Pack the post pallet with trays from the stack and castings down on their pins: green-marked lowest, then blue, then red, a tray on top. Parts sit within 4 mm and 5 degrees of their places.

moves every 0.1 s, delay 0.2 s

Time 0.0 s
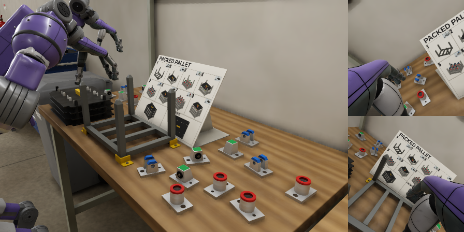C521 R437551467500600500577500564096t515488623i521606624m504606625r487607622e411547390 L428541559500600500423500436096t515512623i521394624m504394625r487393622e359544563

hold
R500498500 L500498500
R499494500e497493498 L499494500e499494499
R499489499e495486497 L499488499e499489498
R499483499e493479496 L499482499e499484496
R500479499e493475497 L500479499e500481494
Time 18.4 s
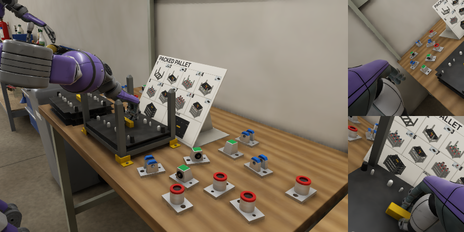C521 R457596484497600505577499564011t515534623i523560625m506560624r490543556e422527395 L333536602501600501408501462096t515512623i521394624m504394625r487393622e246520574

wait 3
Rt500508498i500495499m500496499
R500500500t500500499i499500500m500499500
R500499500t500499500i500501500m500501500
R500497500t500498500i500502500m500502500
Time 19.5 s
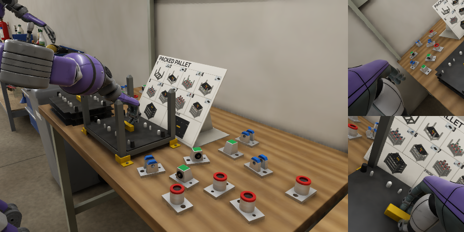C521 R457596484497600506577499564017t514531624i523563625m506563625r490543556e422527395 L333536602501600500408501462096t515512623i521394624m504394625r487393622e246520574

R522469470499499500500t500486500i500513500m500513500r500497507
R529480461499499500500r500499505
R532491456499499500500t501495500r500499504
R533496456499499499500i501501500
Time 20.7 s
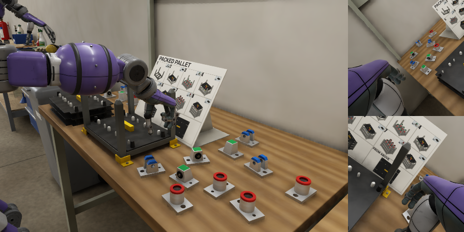C521 R491582437498600502576500566049t515515624i524579625m506579625r490540566e411525382 L333536602501600501408501462096t515512623i521394624m504394625r487393622e246520574

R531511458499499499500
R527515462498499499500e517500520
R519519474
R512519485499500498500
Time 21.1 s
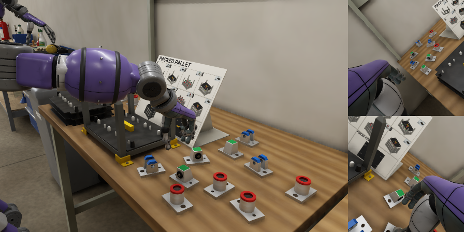C521 R504586420499600501575500567049t515515624i524579625m506579625r490540566e416526387 L333536602501600501408501462096t515512623i521394624m504394625r487393622e246520574

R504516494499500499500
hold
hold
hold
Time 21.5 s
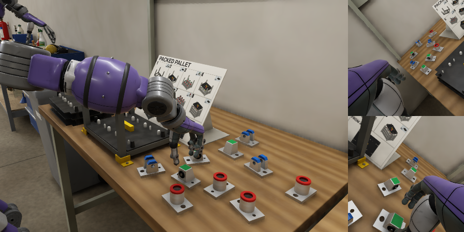C521 R508593414500600500574500567049t515515624i524579625m506579625r490540566e421527394 L333536602501600501408501462096t515512623i521394624m504394625r487393622e246521574

hold
R499489502
R498479507500499500500
R496477523500496500500
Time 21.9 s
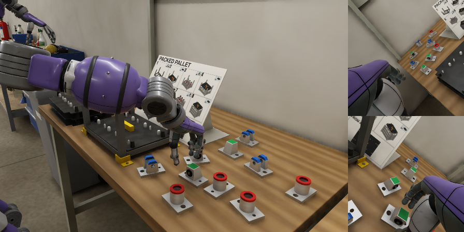C521 R508592414500600500575500567049t515515624i524579625m506579625r490540566e421527394 L333536602501600501408501462096t515512623i521394624m504394625r487393622e246521574

R493483539500493500500
R491491550500492500500
R491498552500492500500
R491502551500492500500
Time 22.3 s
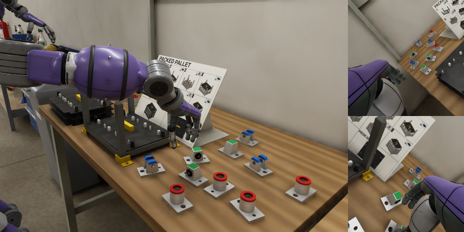C521 R506584425500600500570500572049t515515624i524579625m506579625r490540566e420525392 L333536602501600501408501462096t515512623i521394624m504394625r487393622e246521574

R491502549500492500500e509496513
R492501539500493500500
R494500530501495500500
R497502516
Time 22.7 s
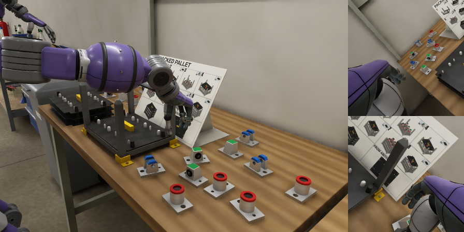C521 R502585446500600499561500579049t515515624i524579625m506579625r490540566e422524396 L333536602501600501408501462096t515512623i521394624m504394625r487393622e246520574

R499501505500499501500
hold
hold
B500500499
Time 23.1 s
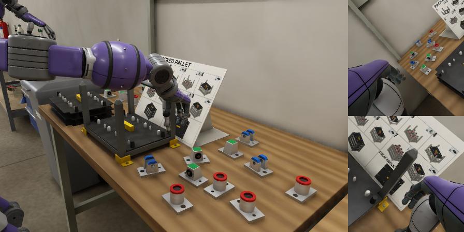C521 R501585451500600499559501581049t515515624i524579625m506579625r490540566e424524399 L333536602501600501408501462096t515512623i521394624m504394625r487393622e246520574

B503499493
B507498480
B512497464
B517495450
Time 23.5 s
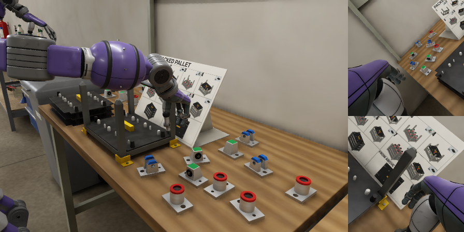C521 R501585449500600499560501580049t515515624i524579625m506579625r490540566e424524398 L335536602501600501407501463096t515512623i521394624m504394625r487393622e247520575

B521494440
R501500500 B524493430
B525492426
B526492424
